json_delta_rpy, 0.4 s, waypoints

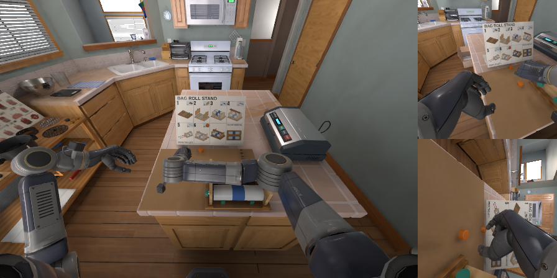R 543 89 1010, 41 -49 -77, 77 64 0, 27, tips 15 18 124, 15 76 125, 6 44 74, -10 40 66, -22 39 60. L 457 309 1097, -1 -59 -81, -100 1 0, 30, tips 15 -25 124, 21 -69 125, 4 -69 125, -13 -70 122, -27 -72 109. Base. Head 0 41. Camera 118 2 1533, 75 0 -66, 0 -100 0

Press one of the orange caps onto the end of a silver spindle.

{"right": {"position": {"x": 4.4, "y": -8.9, "z": -70.4}, "grip": 0.29, "thumb": {"thumb_x": 0.1, "thumb_y": -0.1, "thumb_z": 0.0}, "index": {"index_x": -0.1, "index_y": 0.1, "index_z": 0.0}, "middle": {"middle_x": -0.1, "middle_y": 0.1, "middle_z": -0.5}, "ring": {"ring_x": -0.2, "ring_y": 0.2, "ring_z": -0.6}, "little": {"little_x": 1.0, "little_y": 0.3, "little_z": -0.2}}, "left": {"thumb": {"thumb_x": -0.2, "thumb_y": 0.1, "thumb_z": 0.0}, "index": {"index_x": -0.1, "index_y": 0.3, "index_z": 0.0}, "middle": {"middle_x": -0.3, "middle_y": 0.4, "middle_z": 0.0}, "ring": {"ring_x": 0.0, "ring_y": 0.1, "ring_z": 0.0}, "little": {"little_x": 0.1, "little_y": -0.2, "little_z": 0.0}}, "head": {"pan": 0.0, "tilt": -0.1}}
